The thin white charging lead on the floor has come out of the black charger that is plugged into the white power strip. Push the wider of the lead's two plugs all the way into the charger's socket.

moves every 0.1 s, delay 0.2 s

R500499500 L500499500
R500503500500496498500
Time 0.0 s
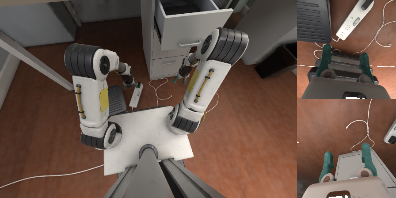C567 R556670356502600500401502484072e550556309 L461673346499600500599501516072e457559299

R500509500499489495495
R500513499499485493500
R501514500499483493492
R501513500499483493500
R501514500499483492500
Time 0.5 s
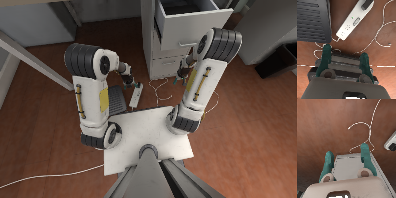C567 R557675356509600500405509469064e548558312 L461673346499600499599501516072e457559299

R501514500499484492500
R501514500499484492495
R501514500499483493500
R501514500499483493500
R502513501499483492500
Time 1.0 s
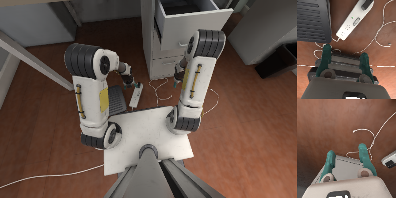C567 R557683356521598502420519443059e543562318 L461673346499600499599501516072e457559299

R502513502499483492495
R501514501499483492500
R500515500499483492497
R500514500499484492500
R500514501499484492500
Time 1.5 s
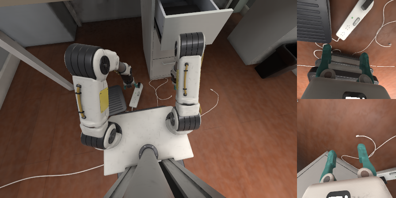C567 R559690356532594508444526421051e533568324 L461673346499600499599501516072e457559299

R500514501499483492500
R501514501499483492495
R501513501499483493500
R500513502499483493500
R499513502499483492500
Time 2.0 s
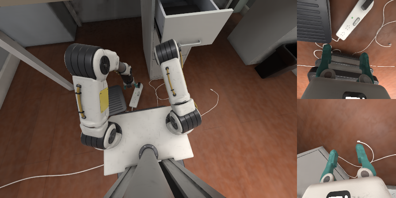C567 R559698356541590516472529408046e516579328 L461673346499600499599501516072e457559299

R499513501500483492500
R499510501500487494500
R500504500500494497497
hold
hold
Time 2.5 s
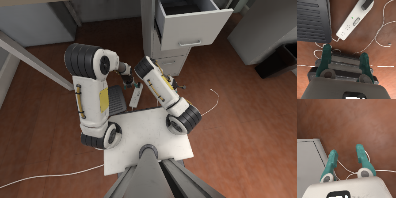C567 R560705357545586526500528404046e496596324 L462673346499600499599501516072e457559299

hold
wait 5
R500498500
hold
hold
hold
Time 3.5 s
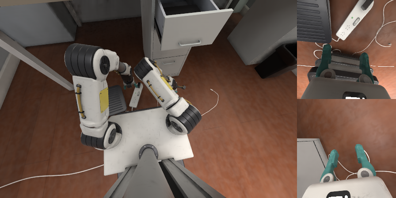C567 R560705356545585526501529404043e495597324 L462673346499600499599501516072e457559299

hold
Re503498502
Re507495504
Re510493505
Re510493505
Re508494504
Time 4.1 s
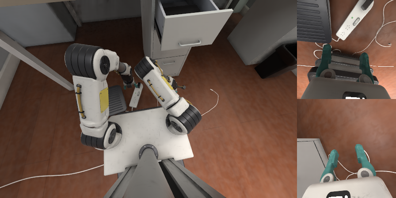C567 R560705356545585526501529404043e496596324 L462673346499600499599501516072e457559299

Re508494504
R500502500500497499500
R500508501500490496500e491514498
R500512501499485494500
R500514501499483493500
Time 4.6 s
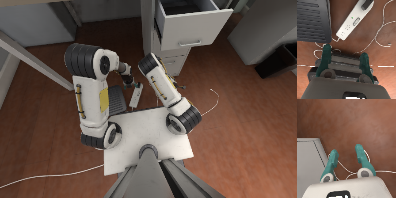C567 R560705356545585526502529404043e500593326 L462673346499600499599501516072e457559299

R500513501499483492500
R500514501499483492500
R500514501499483493500
R500514501499483493500
R500513502499483493500
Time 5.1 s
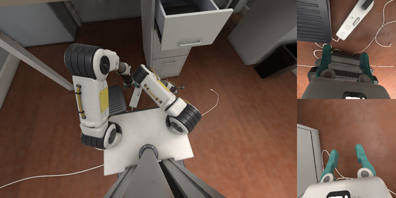C567 R560712357546580537532524408043e491608322 L462673346499600499599501516072e457559299

R500514502499483492500
R500514501499483492500
R500514501499483493500
R500511501499486494500
R500506500
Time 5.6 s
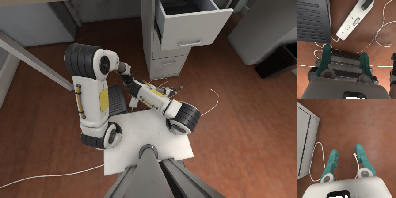C567 R561719358544576549560516422043e484626312 L462673346499600499599501516072e457559299

hold
hold
hold
R500501500494498504500
R500503500488497509500
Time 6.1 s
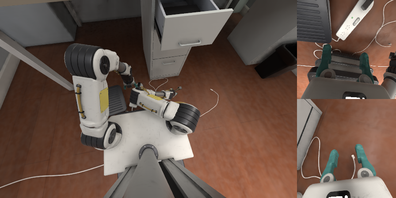C567 R561722358541574553570512429043e483634307 L462673346499600499599501516072e457559299

R500504500485496511500
R499504500485496511500
R499504499485496511500
R499503499485497512500
R500503499484497512500
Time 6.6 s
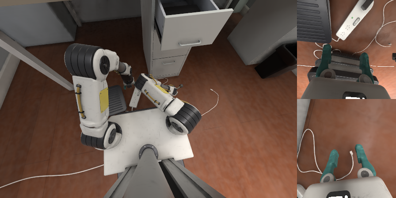C567 R561725358527588538572508431043e492623322 L462673346499600499599501516072e457559299

R500502500484496512500
R500502501485496512500
R500501502485496511500
R501501502485496511500
R501502500486497510500
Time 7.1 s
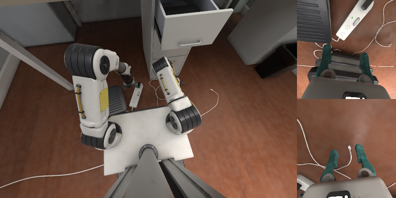C567 R560727358506599515575505434043e516609336 L461673346499600499599501516072e457559299

R501502498490498507500
hold
hold
hold
hold
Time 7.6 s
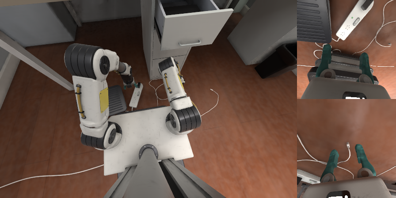C567 R561727358494600498578503437043e524611338 L461673346499600499599501516072e457559299

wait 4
R498507496501499499483
R495515492502498498500
R494519490502497498500
R495518491502497498500
R497515494
R499510497
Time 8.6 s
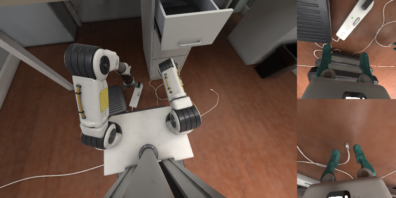C567 R559732356496600500579503438035e524613338 L461673346499600499599501516072e457559299

R500508499
R500507500
R500507499
R500507499
hold
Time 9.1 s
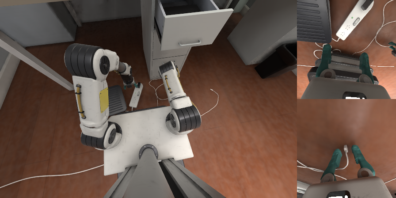C567 R558739354497600501580503440026e525618338 L461673346499600499599501516072e457559299

R500501500
hold
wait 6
R499501500
R498503500
R498503500
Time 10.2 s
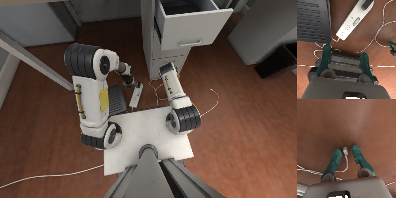C567 R558741354497600501580503440026e525620338 L461673346499600499599501516072e457559299

hold
hold
R500499500501500500474
hold
hold
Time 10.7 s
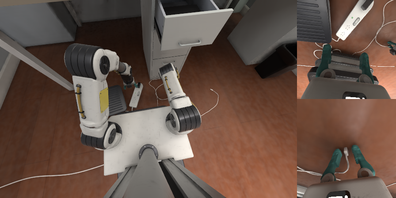C567 R558742354497600501580503440026e525621338 L461673346499600499599501516072e457559299

hold
hold
hold
hold
hold
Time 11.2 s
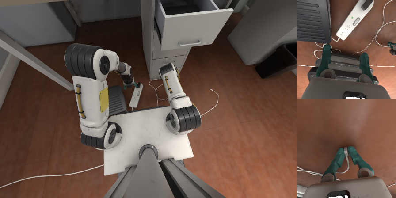C567 R558742354497600502580503440006e526621338 L461673346499600499599501516072e457559299

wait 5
R500495500
R499490500
R499482500
R498476500
R489473503499498500500
R479473507499496500500
R473473510500496500500
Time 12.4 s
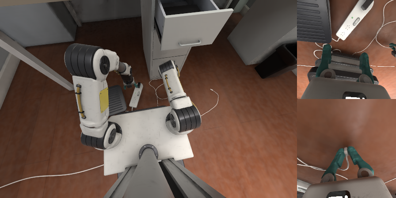C567 R557736354497600502580503440006e524615338 L461673346499600499599501516072e457559299

R472472512500496500500
R472472511500496500500
R474473510499496500500
R483483506
R492493503
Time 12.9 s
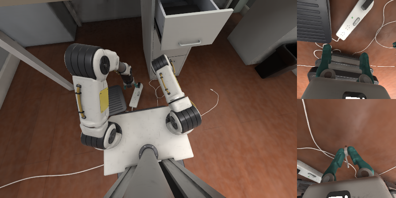C567 R545722359497600502584503446006e513603335 L461673346499600499599501516072e457559299

R499499500500499500500
hold
hold
hold
hold
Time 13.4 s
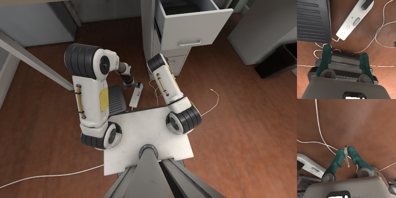C567 R541718361497600501585503448006e509600333 L461673346499600499599501516072e457559299

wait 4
R500498500 L500500499
Re500500499 L500503499e500504501
Re499501498 L500508500e500508500
Re498503497 L500512500e500513500
Re496504495 L500515500e500516500
Re496505495 L500517499e500518500
Re496505494 L500519499e500520500
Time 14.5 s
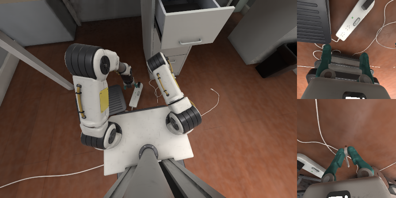C567 R541706362497600501586503449006e510588333 L462664346499600499598501518072e458550299

Re496506494 L500519500e499520500
Re496506493 L500518500e499520500
Re497506494 L500515500e500517499
R500500500e498505495 L500513499e500514500
Re499504497 L500509500e500510500
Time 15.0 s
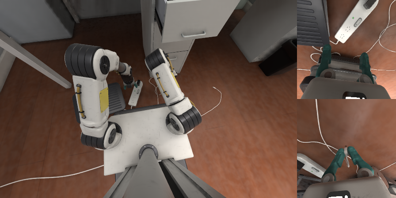C567 R542702363497600501585503448006e508586331 L462669348499600499599501516072e458556301

hold
hold
hold
hold
hold
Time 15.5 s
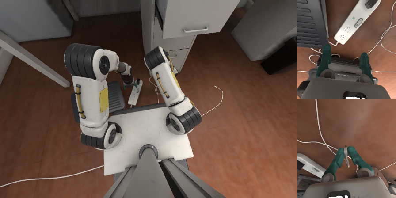C567 R544696364497600501585503448006e509582331 L464668350499600499599501516072e460554302

R484499506500498500500 L494505507503503500500
R469497512500496500500 L488510515507506500500
R460496515500494499500 L485513520509508500500
R460496515501494500500 L486511521509508500500
R460496515501495500500 L485510520509508500500
R459496515500495500500 L485510520509508500500
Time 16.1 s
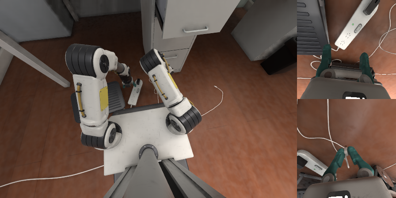C567 R534696368498600501588502452006e504583328 L461671355499600507600500510072e458557305

R459497514500495500500 L485511519509509500500
R458498514500494500500 L485512519509508500500
R459498515501494500500 L484512518509508500500
R460497516501494500500 L485512519509508500500
R461497515500495501500 L485512519509508500500
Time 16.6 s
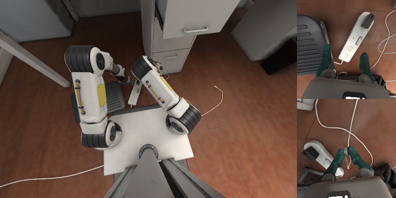C567 R513694376498600500592502460006e495588323 L454677365501598521600500495072e451562311

R460497515500495501500 L486511518509508500500
R461497515501495501500 L491506511
R461497515501494500500
R460497516500494500500
R463498515500495500500
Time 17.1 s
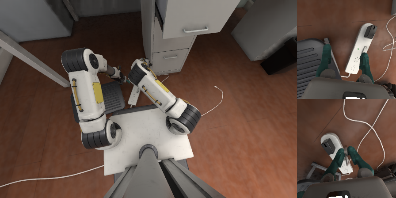C567 R493693384498600500595502469006e491595321 L447682373505594533598501482072e442568315

R477498510501497501500 L500500500
hold
R499499501
hold
hold
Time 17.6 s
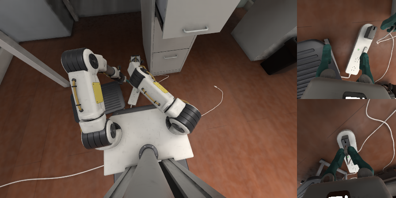C567 R479693389498600501597502476006e491603322 L447683373505594534598501482072e442568315

hold
hold
L500498500
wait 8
R499509500
R499518500500501500500
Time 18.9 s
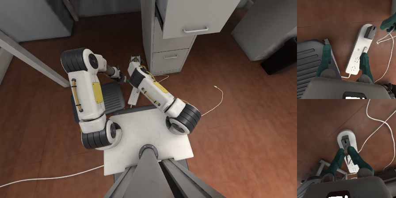C567 R479693389498600501597502476006e491603322 L447682373505594534598501482072e442568315

R499520500
R499514500
R499509500500501501500
R499505500
hold
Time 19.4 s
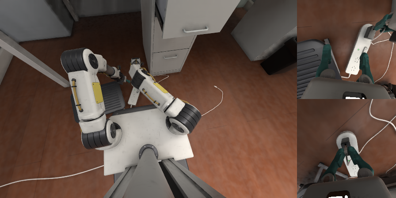C567 R479700389498600501597502475006e492609324 L447682373505594534598501482072e442568315

hold
R500499500
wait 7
R500500500
R499501500
R500502500
R500502500
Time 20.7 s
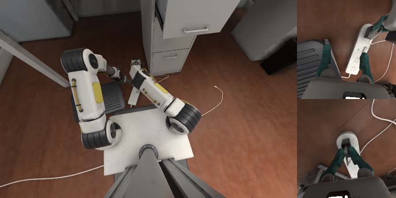C567 R478701390497600500597503474006e493610324 L447682373505594534598501482072e442568315

R500502500
hold
R500501499
hold
hold
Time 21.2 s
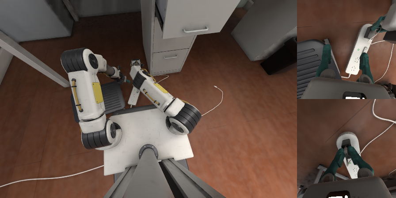C567 R478703390497600500597503474006e493611324 L447682373505594534598501482072e442568315

R500499500
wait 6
R500500500
R500501500
R500502500
R500502500
R500502500
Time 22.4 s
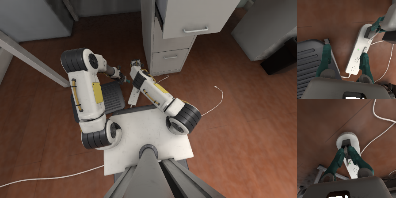C567 R478704390497600500597503474006e493612324 L447682373505594534598501482072e442568315

R500502500
R500502499
hold
R500501499
hold
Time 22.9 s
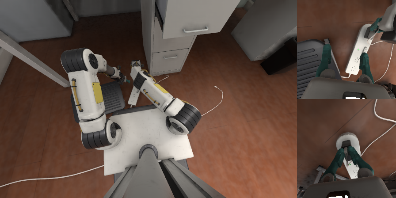C567 R478705390497600501597503474006e494613325 L447682373505594534598501482072e442568315

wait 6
R500502500
R500503500
R500504500
R500505500
hold
R500505499501500500500
hold
hold
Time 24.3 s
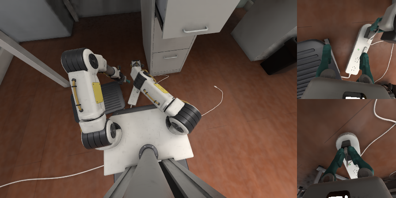C567 R478705390497600500597503474006e494614325 L447682374505594534598501482072e442568315

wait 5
R500503499
R500502499
R500500499
R500499500
hold
R500498500
hold
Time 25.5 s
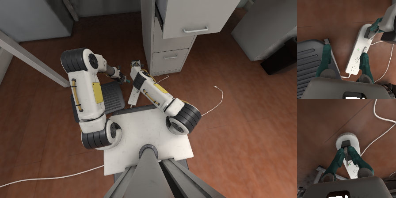C567 R478705390497600501597503474006e493613324 L447682373505594534598501482072e442568315

hold
hold
hold
hold
hold
hold
R500498500
hold
R500497500
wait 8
R500499500
R500500500
R500501500
R500501499
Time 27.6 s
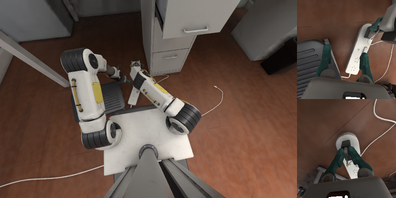C567 R478704390498600501597503474006e493613324 L447682373505594534598501482072e442568315

hold
hold
R500501499500500500530
hold
hold
hold
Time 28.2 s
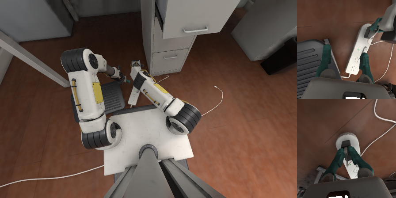C567 R478705390497600501597503475006e493613325 L447682373505594534598501482072e442568315

hold
hold
R501494500500500500508
R501485500
R501474500500500500514
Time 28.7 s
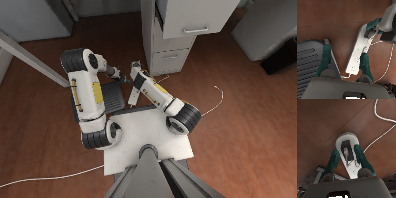C567 R478705390498600501597503474041e493613324 L447682373505594534598501482072e442568315

R500463501
R503455499500500500515
R508451495
R513452490e496458488
R516456488e499459486
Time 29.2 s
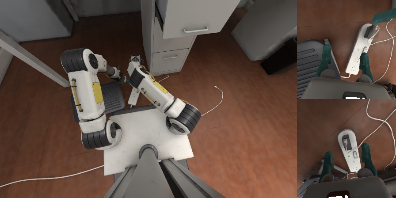C567 R479689389497600501597503474072e491602322 L447682373505594534598501482072e442568315

R514469489e501471490
R508484494
hold
hold
hold
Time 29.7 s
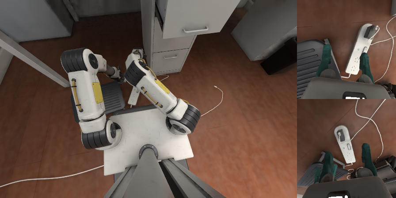C567 R485674385497600501597503475072e490585316 L447682373505594534598501482072e442568315

hold
hold
hold
hold
hold
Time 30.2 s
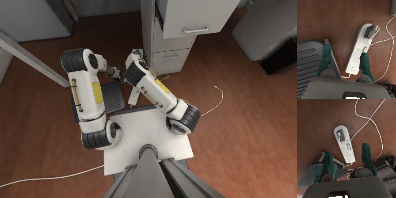C567 R485674385497600501597503475072e490585316 L447682373505594534598501482072e442568315

hold
hold
hold
hold
hold
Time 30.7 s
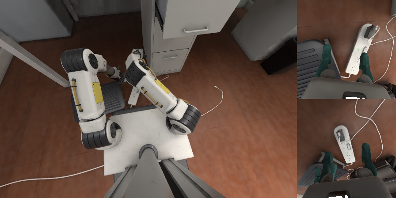C567 R485674385497600501597503475072e490585316 L447682373505594534598501482072e442568315

done
